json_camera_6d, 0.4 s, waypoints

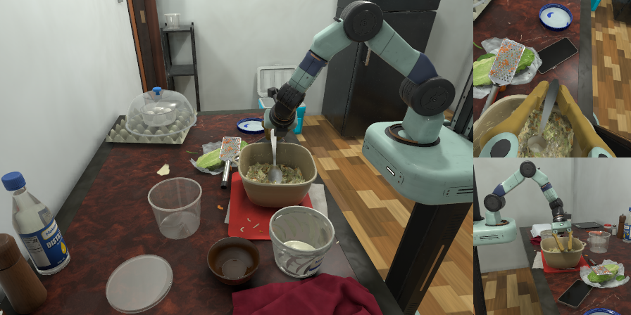R 114 -70 898, -6 33 94, 100 4 5, 14. Camera 1281, -1 -86 -51
{"arm": {"position": [0.114, -0.070, 0.898], "rotation": [0.023, -0.943, 0.333, 0.998, 0.041, 0.049], "gripper": 0.014}}

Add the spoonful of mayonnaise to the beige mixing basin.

{"arm": {"position": [0.113, -0.069, 0.899], "rotation": [0.022, -0.943, 0.332, 0.998, 0.040, 0.050], "gripper": 0.000}}
